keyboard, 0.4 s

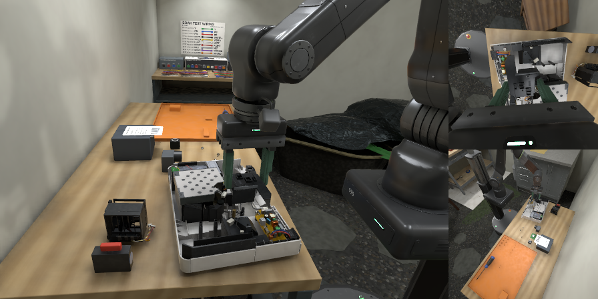R 53 255 435, 0 100 0, -97 0 -24, 59. Camera 379, 2 41 91, 100 -5 0

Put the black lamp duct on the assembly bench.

> r2 x5
